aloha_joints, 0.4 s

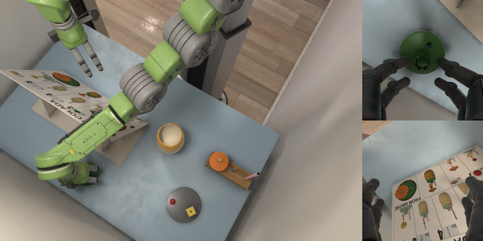R joints -30 -36 95 59 106 164 45, 387 -24 271, 0 0 -100, 0 100 0, 126, tips 18 -74 147, 18 74 147, -18 74 147, -18 -74 147. L joints 5 26 23 36 28 -100 -3, 610 260 52, 2 4 -100, -88 48 0, 41, tips 18 29 146, 18 -28 146, -18 -28 146, -18 28 146. Torso joints 836. Base. Camera 399 513 1040, -18 -23 -96, -83 55 2
[0.096, 0.461, 0.396, 0.620, 0.495, -1.748, -0.057, 0.32, 0.018, 0.029, 0.146, 0.018, -0.028, 0.146, -0.018, -0.028, 0.146, -0.018, 0.028, 0.146, -0.515, -0.627, 1.664, 1.023, 1.847, 2.859, 0.792, 1.00, 0.018, -0.074, 0.147, 0.018, 0.074, 0.147, -0.018, 0.074, 0.147, -0.018, -0.074, 0.147, 0.836, 0.000, 0.000, 0.000]

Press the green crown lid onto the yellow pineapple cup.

[0.096, 0.493, 0.339, 0.591, 0.462, -1.673, -0.088, 0.19, 0.018, 0.023, 0.145, 0.018, -0.021, 0.145, -0.018, -0.021, 0.145, -0.018, 0.021, 0.145, -0.516, -0.627, 1.664, 1.024, 1.847, 2.859, 0.793, 1.00, 0.018, -0.074, 0.147, 0.018, 0.074, 0.147, -0.018, 0.074, 0.147, -0.018, -0.074, 0.147, 0.836, 0.000, 0.000, 0.000]
